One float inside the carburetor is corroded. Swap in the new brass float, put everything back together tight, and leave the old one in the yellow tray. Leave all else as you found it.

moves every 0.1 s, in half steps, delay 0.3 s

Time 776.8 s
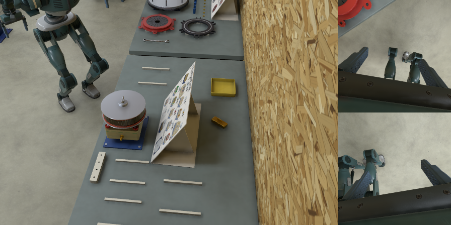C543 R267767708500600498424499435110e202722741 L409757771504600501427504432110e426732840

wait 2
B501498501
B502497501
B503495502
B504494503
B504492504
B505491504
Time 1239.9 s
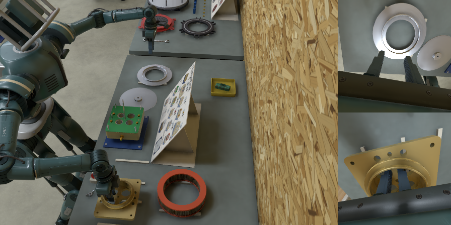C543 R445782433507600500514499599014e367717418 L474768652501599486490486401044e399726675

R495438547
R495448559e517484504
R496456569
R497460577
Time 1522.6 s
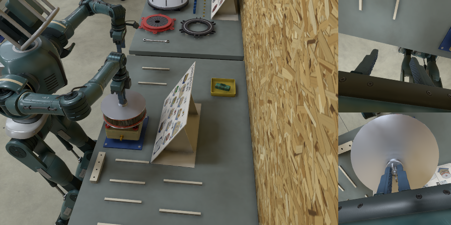C543 R447753535499600502534499594013e420694465 L439748622502600504491504401071e390710680

R502498500500592500500
R502498500500580500500
R502498500500556500500
R502498500500534500500
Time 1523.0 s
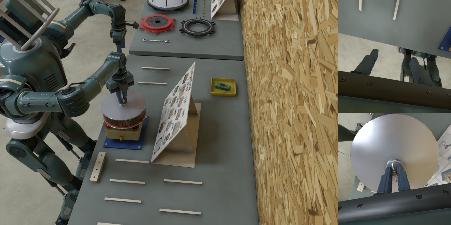C543 R446753535501600502590499544013e419690466 L439748622502600504491504401071e390710680

R502498500500516500500
hold
hold
R502498500500500500539
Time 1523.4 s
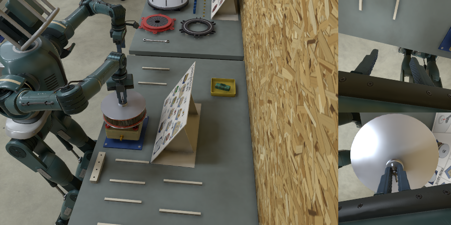C543 R446753535501600502600499507013e418688466 L439748622502600504491504401071e390710680

hold
hold
hold
hold
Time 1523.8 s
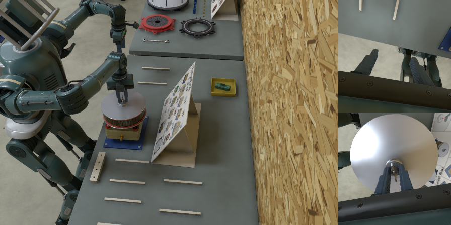C543 R446753535501600502600499506023e418688466 L439748622502600504491504401071e390710680

hold
hold
hold
R500500500498494500500
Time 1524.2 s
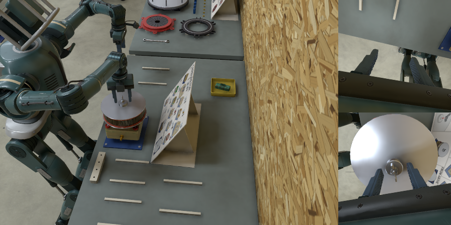C543 R446753535501600502600499507052e418688466 L439748622502600504491504401071e390710680

R500500500498484500500
R500500500500464500500
R500500500500442500500
R498500500500422500500
R500500500500408500500
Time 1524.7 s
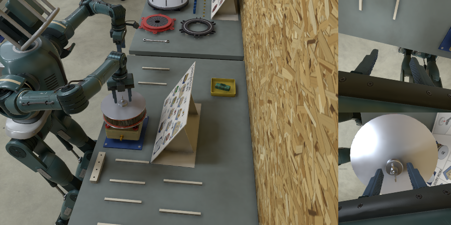C543 R446753535501600501599499516052e418688467 L439748622502600504491504401071e390710680

R500500500500402500500
R500500500500398500500
R500500500500396500500
R500500500500398500500e502510498
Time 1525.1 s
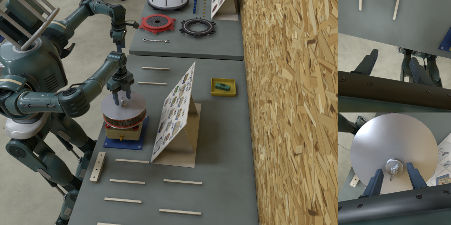C543 R447753535500600501571499571052e419691466 L439748622502600504491504401071e390710680

R500500500500398500500
R500500500500398500500
R500500500500398500500
R500500500500398500500
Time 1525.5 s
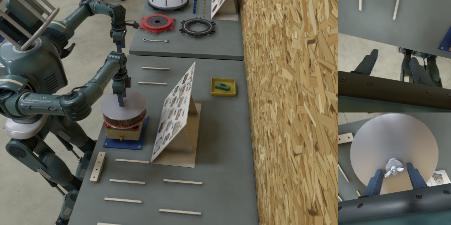C543 R447753536499600501500499600052e420695465 L439748622502600504491504401071e390710680

R500500500500398500500
R500502500500398500500
R500500500500398500500
R500500498500398500500e502506500
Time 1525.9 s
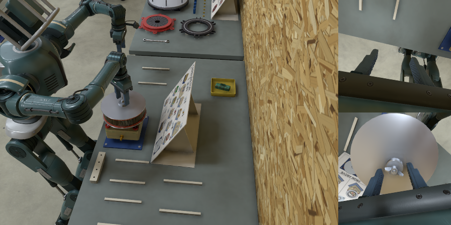C543 R447753537498600500429499571052e421698465 L439748622502600504491504401071e390710680

R500500500500398500500
R500500500500398500500
R500502500500398500500
R500500500500396500500
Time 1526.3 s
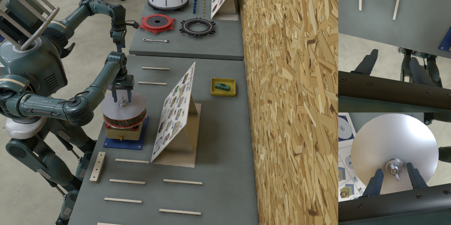C543 R446752537499600499400499500052e421700465 L439748622502600504491504401071e390710680

R500498500500396500500
R500500500500398500500
R500502500500404500500
R500500500498414500500
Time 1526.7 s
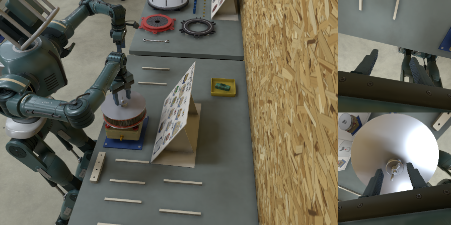C543 R445752536500600499430499429052e421703465 L439748622502600504491504401071e390710680

R500500500498432500500
R500500500500456500500
R500500500500476500500
hold
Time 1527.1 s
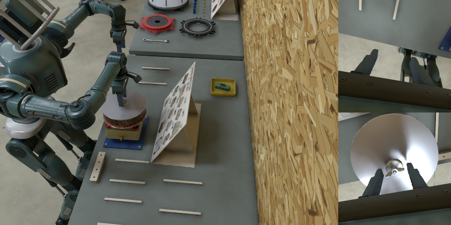C543 R445753536501600498491498400052e422705465 L439748622502600504491504401071e390710680

hold
hold
R500500500500500500460
R500500500500500500460
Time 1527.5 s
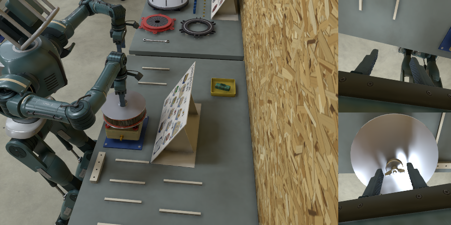C543 R445753536501600499507498400052e422705465 L439748622502600504491504401071e390710680

R500500500500500500460
R500500502500500500490
R500500502500506500490
R500500502500516500490
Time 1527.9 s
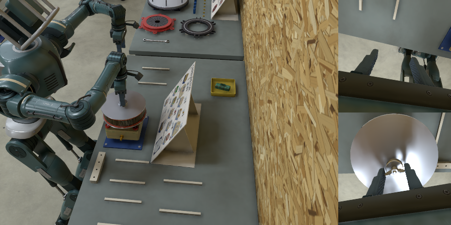C543 R445753536501600498507498400040e422705465 L439748622502600504491504401071e390710680

R500500500500536500500e498490498
R500500500500560500500
R500500500500578500500
R500500500500592500500
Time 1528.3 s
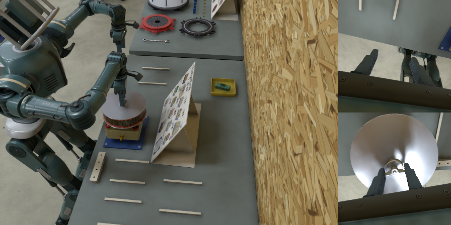C543 R445753536501600498498498400040e422705465 L439748622502600504491504401071e390710680

R500500502500600500500
R500500502500602500500
R500500502500602500500
R500500502500602500500
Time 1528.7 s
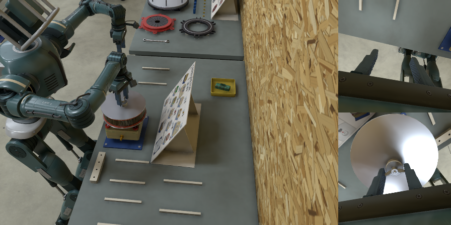C543 R445753536500600498432498427040e422703465 L439748622502600504491504401071e390710680

R500500502500602500500e496484498
R500500502500602500500
R500500502500602500500
R502500502500604498500
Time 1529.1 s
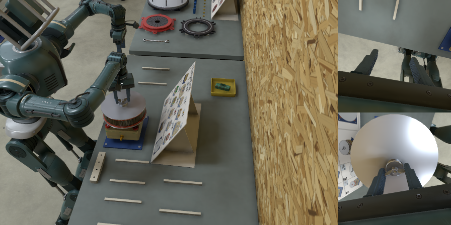C543 R446753537498600499401498487040e421702465 L439748622502600504491504401071e390710680

R502500502500604498500
R502500502500602498500
R502500502500602498500
R502500502500602500500
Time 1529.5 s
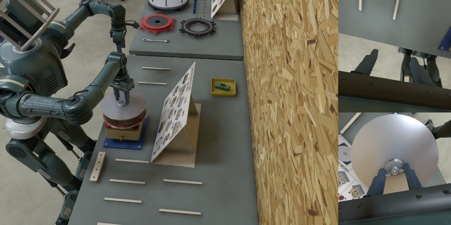C543 R446753536498600500420498560040e421699465 L439748622502600504491504401071e390711680

R502500502500602500500
R502500502500602498500e496478504
R502500502500604498500
R502498502500604500500
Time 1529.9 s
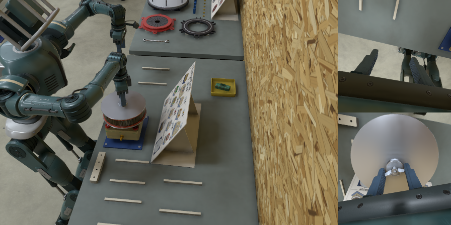C543 R447753536498600501486498599040e420697465 L439748622502600504491504401071e390711680

R502498502500602500500
R502498502500602500500
R502498500500596500500
R502498500500586500500
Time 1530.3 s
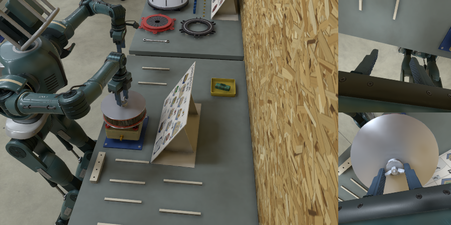C543 R447753535500600502561498579040e419693465 L439748622502600504491504401071e390710680

R502498500500568500500
R502498500500546500500
R502498500500524500500
hold
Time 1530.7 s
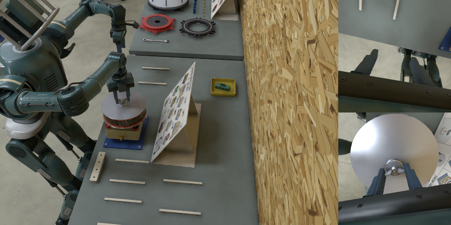C543 R446753535501600502597498523040e418690466 L439748622502600504491504401071e390710680

hold
R500498500500500500514
R500498500500500500512
hold
